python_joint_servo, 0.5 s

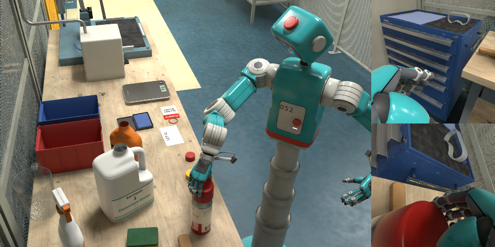R joints 68 17 -41 64 32 -78 26, 495 -118 187, 0 0 -100, 100 0 0, 60, tips 11 -13 79, 14 57 84, 3 57 84, -8 56 81, -18 54 72. L joints -31 44 39 120 98 -57 20, 266 237 171, 14 -81 -57, -98 -17 0, 63, tips 10 8 81, 14 -70 82, 3 -70 83, -8 -70 80, -19 -69 68. Torso joints 486. Camera 1174 227 988, -69 -41 -60, -51 86 0
right.servo_j([1.186, 0.305, -0.710, 1.108, 0.553, -1.370, 0.445])
right.gripper.move(0.060)
right.move_thumb(0.011, -0.013, 0.079)
right.move_index(0.014, 0.057, 0.084)
right.move_middle(0.003, 0.057, 0.084)
right.move_ring(-0.008, 0.056, 0.081)
right.move_little(-0.018, 0.054, 0.072)
left.servo_j([-0.545, 0.773, 0.679, 2.101, 1.717, -0.987, 0.342])
left.gripper.move(0.063)
left.move_thumb(0.010, 0.008, 0.081)
left.move_index(0.014, -0.070, 0.082)
left.move_middle(0.003, -0.070, 0.083)
left.move_ring(-0.008, -0.070, 0.080)
left.move_little(-0.019, -0.069, 0.068)
torso.move(0.486)

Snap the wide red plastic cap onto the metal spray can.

right.servo_j([1.166, 0.307, -0.712, 1.105, 0.545, -1.346, 0.446])
right.gripper.move(0.046)
right.move_thumb(0.008, -0.005, 0.081)
right.move_index(0.014, 0.053, 0.084)
right.move_middle(0.003, 0.043, 0.081)
right.move_ring(-0.008, 0.052, 0.080)
left.servo_j([-0.544, 0.773, 0.678, 2.099, 1.718, -0.987, 0.342])
left.move_index(0.014, -0.069, 0.082)
